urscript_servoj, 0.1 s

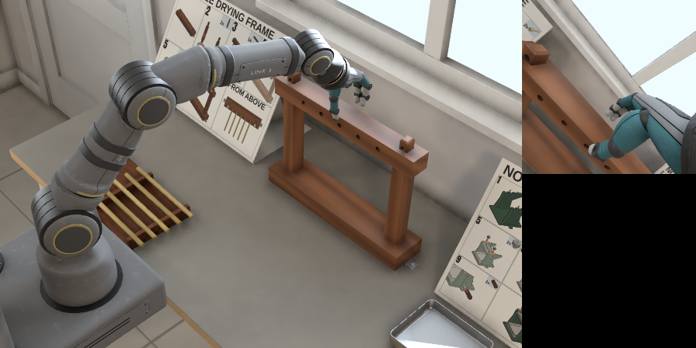R joints 21 30 8 71 8 40 -21, 629 -115 293, 5 -3 -100, 100 2 5, 53, tips 12 7 105, 17 72 105, 4 72 106. Torso joints 550. Base. Camera -356 -970 1280, 49 56 -67, 74 -67 -2
servoj([0.3647, 0.5216, 0.1446, 1.2460, 0.1315, 0.7022, -0.3643])
rq_move(88)
set_thumb([0.012, 0.007, 0.105])
set_index([0.017, 0.072, 0.105])
set_middle([0.004, 0.072, 0.106])
set_torso([0.550])
set_base([0.000, 0.000, 0.0000])

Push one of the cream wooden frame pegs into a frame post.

servoj([0.3605, 0.4485, 0.1435, 1.2838, 0.1307, 0.7350, -0.3479])
rq_move(87)
